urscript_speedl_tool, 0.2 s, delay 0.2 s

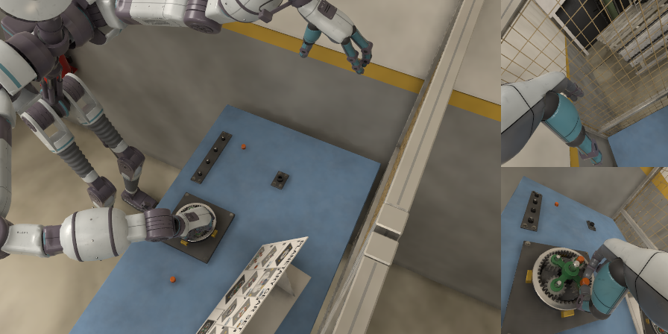R -184 1404 656, 1 100 1, 84 -1 54, 6, tips 24 38 134, 27 74 136, 9 56 79. L 187 791 820, 15 98 10, -90 10 43, 119, tips 21 14 152, 30 -130 154, 6 -130 154. Camera 1458, -1 84 54, 100 1 0

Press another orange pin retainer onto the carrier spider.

speedl(in_tool([0.001, 0.002, -0.070, 0.00, 0.00, 0.00]), a=5) # right
rq_move(222) # right
set_thumb([0.000, -0.014, 0.002]) # right
set_index([-0.006, 0.025, 0.000]) # right
set_middle([0.000, -0.005, 0.037]) # right
speedl(in_tool([-0.001, 0.000, 0.000, 0.00, 0.00, 0.00]), a=5) # left
rq_move(0) # left
set_thumb([0.000, 0.000, 0.000]) # left
set_index([0.000, 0.000, 0.000]) # left
set_middle([0.000, 0.000, 0.000]) # left
